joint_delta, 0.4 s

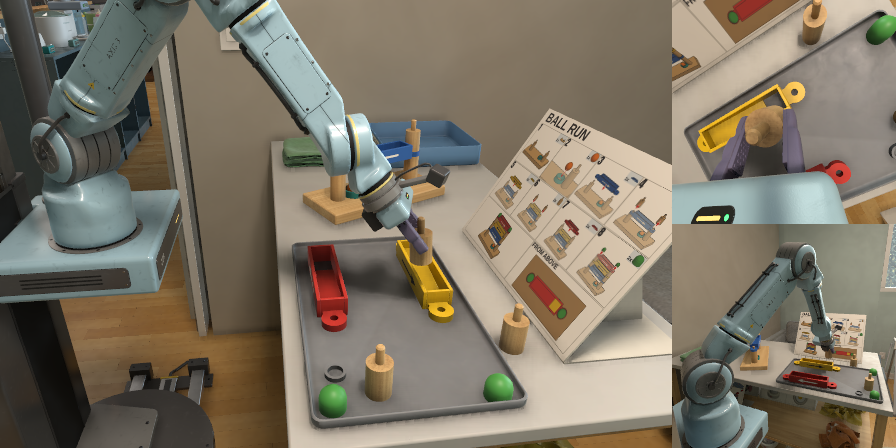R joints 37 39 17 108 53 -8 120, 622 -247 125, 59 -20 -78, -32 -95 0, 34. Torso joints 516. Base. Camera 403 -910 496, 12 89 -44, 99 -13 0

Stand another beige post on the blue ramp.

R461422573615529372622466 B500500500
